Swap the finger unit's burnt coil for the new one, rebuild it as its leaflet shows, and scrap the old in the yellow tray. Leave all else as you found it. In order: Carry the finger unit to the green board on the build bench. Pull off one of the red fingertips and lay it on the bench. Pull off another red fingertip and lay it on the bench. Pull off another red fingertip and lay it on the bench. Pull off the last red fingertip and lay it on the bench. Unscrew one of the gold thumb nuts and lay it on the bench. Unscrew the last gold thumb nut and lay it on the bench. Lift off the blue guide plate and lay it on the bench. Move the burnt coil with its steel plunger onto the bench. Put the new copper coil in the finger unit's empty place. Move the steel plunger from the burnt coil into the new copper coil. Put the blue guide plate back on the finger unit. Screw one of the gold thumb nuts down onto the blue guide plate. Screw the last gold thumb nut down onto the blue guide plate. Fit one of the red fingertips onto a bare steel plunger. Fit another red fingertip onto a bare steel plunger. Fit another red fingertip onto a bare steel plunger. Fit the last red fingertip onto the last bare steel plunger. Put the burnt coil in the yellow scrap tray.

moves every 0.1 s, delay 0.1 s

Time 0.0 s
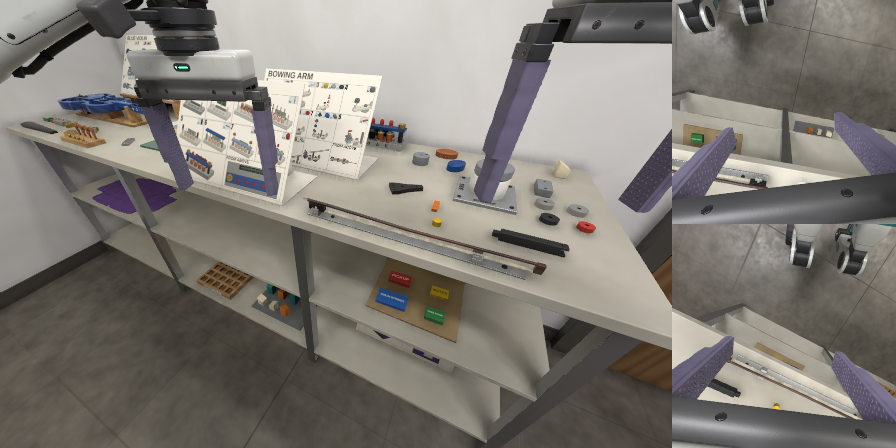C537 R559532307502600500401502514128e609498264 L462547338497600501401497511128e408511296 E507537

hold
R500498500 L500498500
R500493500e500493500 L500493500e500493500
R500486500e500485500 L500486500e500485500
R500480500e500480500 L500480500e500480500
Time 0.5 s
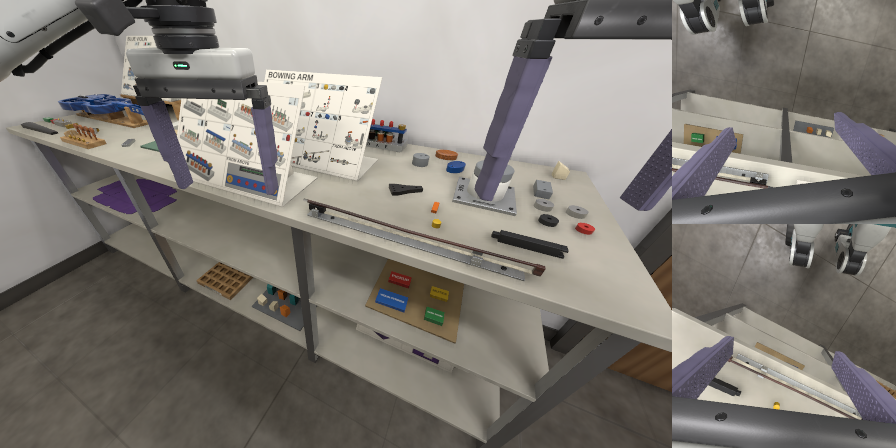C537 R559532307502600500401502514128e609499263 L462547338497600501401497511128e408512296 E507537

R500476500e499478500 L500475500e501478500
R500474500e498477500 L500474500e502477500
R500477500e499479500 L500477500e501479500
R500480500e500480500 L500480500e500480500
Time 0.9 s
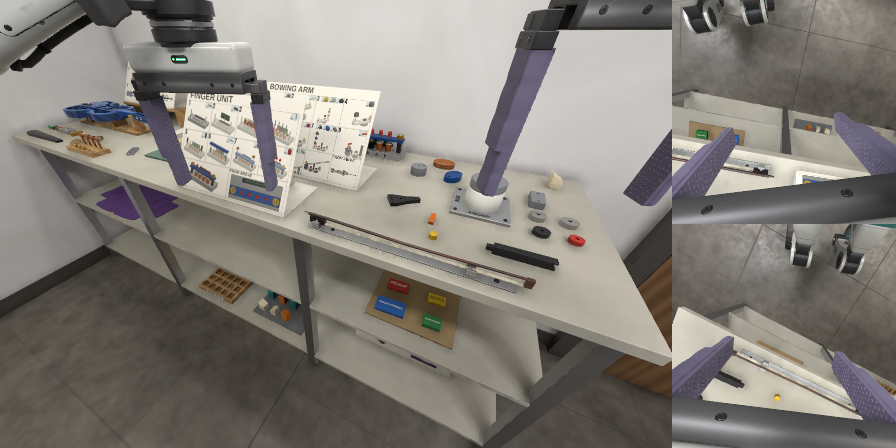C537 R559530307502600500401502514128e608498264 L462545338497600501401497511128e409511297 E507537

R500481500e500480500 L500481500e500480500
R500482500e501481500 L500482500e499481500
R500481500e501480500 L500481500e499480500
R500479500e500479500 L500479500e500479500
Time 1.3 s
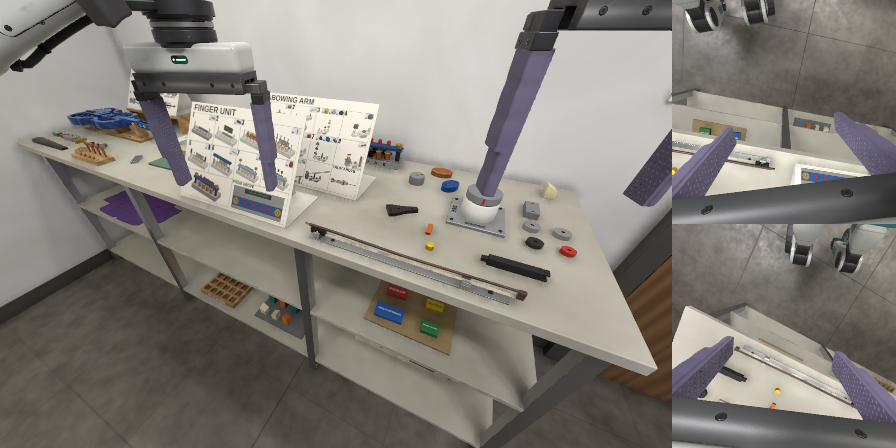C537 R559531307502600500401502514128e608498264 L462546338497600501401497511128e409512297 E507537

R500479500e500480500 L500480500e500479500
R500479500e500480500 L500480500e500480500
R500481500e500480500 L500480500e500480500
R500484500e502482500 L500484500e499482500
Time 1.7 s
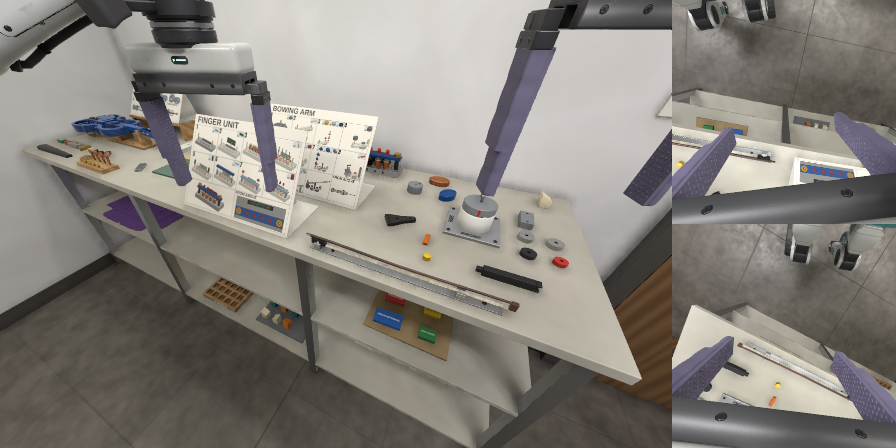C537 R559530307502600500401502514128e608498264 L462546338497600501401497511128e409511296 E507537

R500490500e503487500 L500490500e498487500
Re502494500
hold
hold
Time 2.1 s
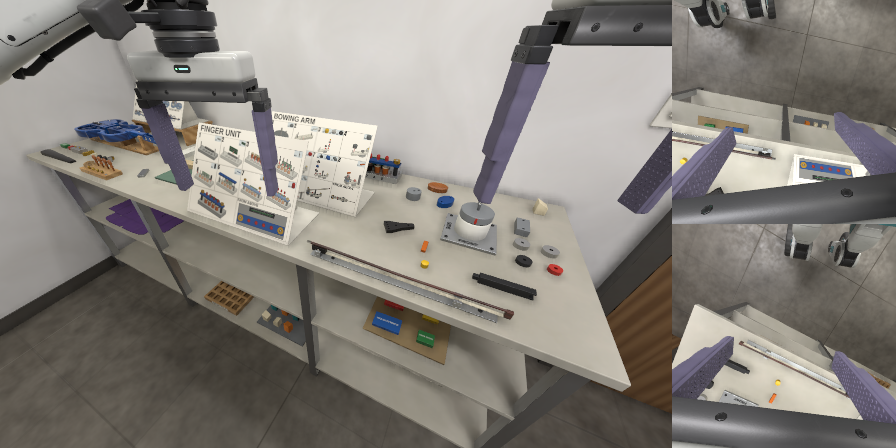C537 R559532307502600501401502514128e609498264 L462548338497600501401497511128e408511297 E507537

hold
hold
R500500500 B501500501
B506500507
B514500517
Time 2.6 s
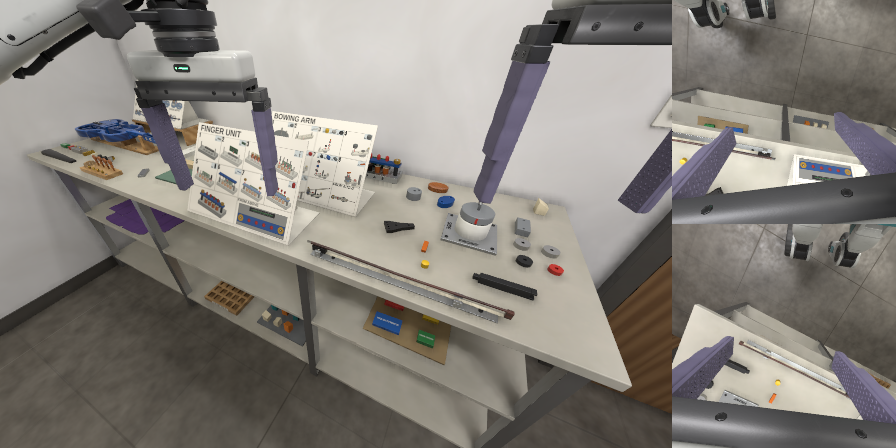C537 R559532307502600501401502514128e609498263 L462547338497600501401497511128e408511297 E507537

B523501528
B531501538
R499500502 L498501501 B538501546
B545502554
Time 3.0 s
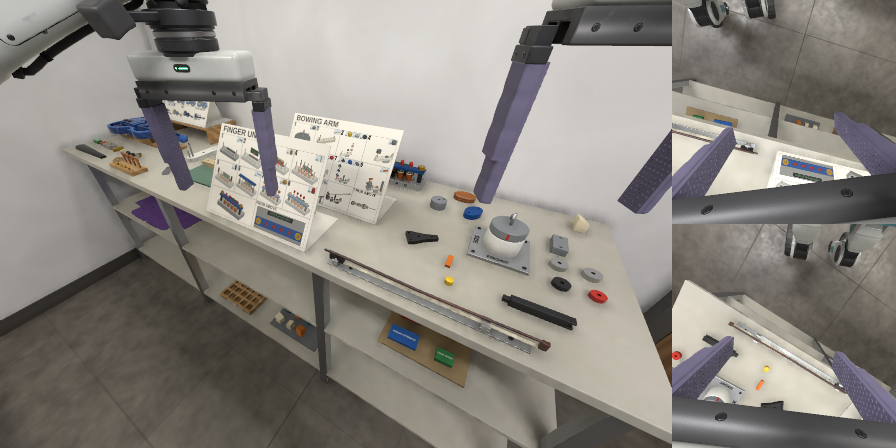C537 R559532307502600501401502514128e610498260 L462547338497600501401497511128e409511296 E507537

R499500501 B550503561
B555504567
B559504572
B562504576
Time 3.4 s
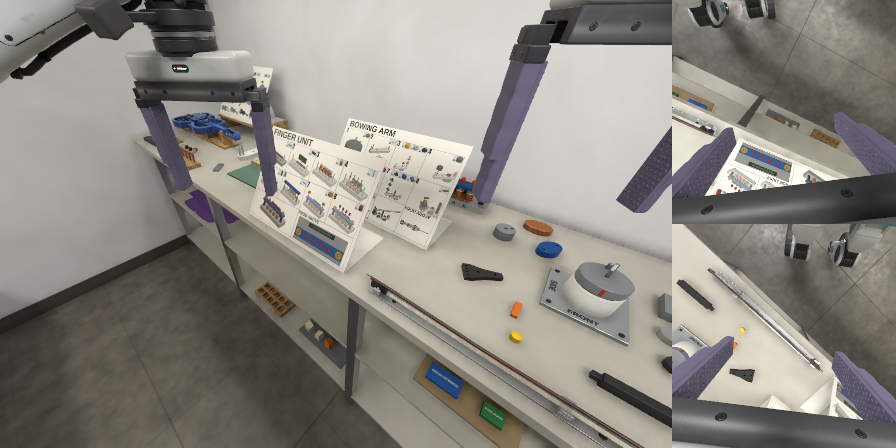C537 R558532307502600500401502514128e610498258 L461547337497600501401497511128e409511296 E507537

B564504578
L499500500 B564505579
B564505578
B563505577
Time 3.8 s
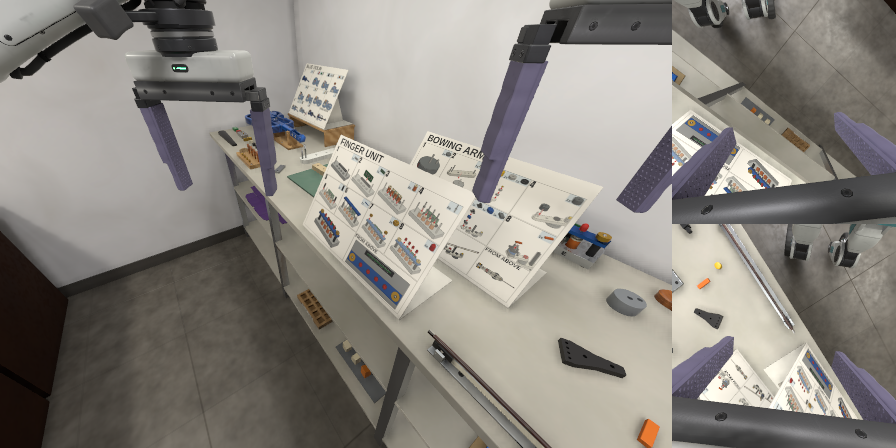C537 R558532307502600500401502514128e610498257 L461547337497600501401497511128e409511295 E507537

B560504574
B557504569
B552503564
B547502557
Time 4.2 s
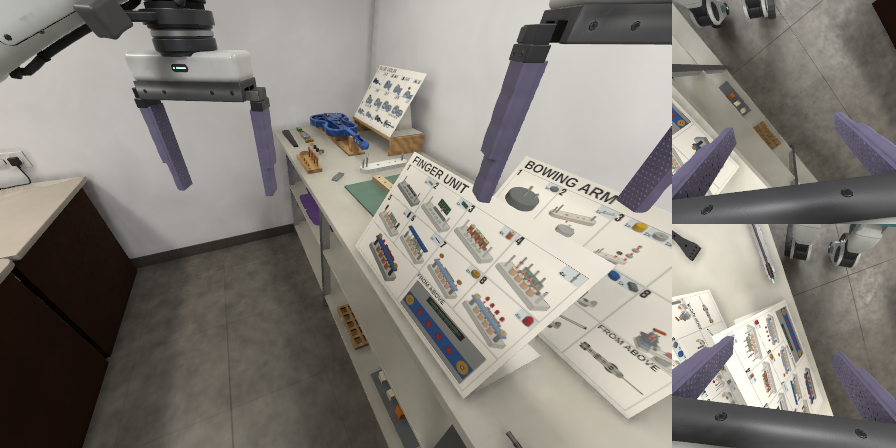C537 R558532307502600500401502514128e609498258 L461547337497600501401497511128e409511295 E507537

B540502550
B534502541
L500500499 B526501532
L501500500 B518500522
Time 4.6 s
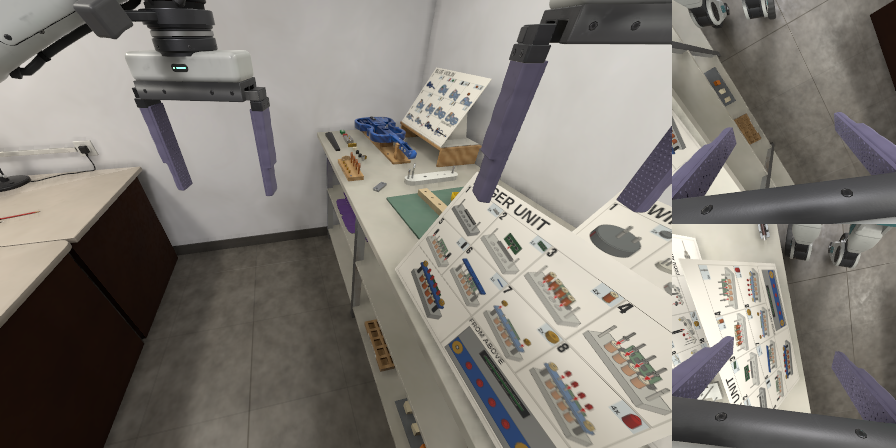C537 R558532307502600500401502514128e609498261 L461548337498600501401497511128e409511296 E507537

L502499499 B510500512
R502500498
hold
hold
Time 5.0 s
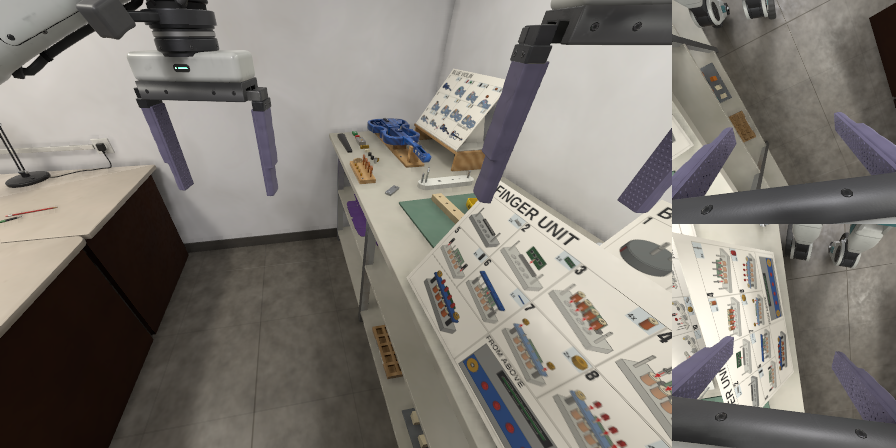C537 R559532307502600500401502514128e609498264 L462548337497600501401497511128e408511296 E507537

hold
hold
R509501502502504500482e506498492
R521502504504509500500e512495482
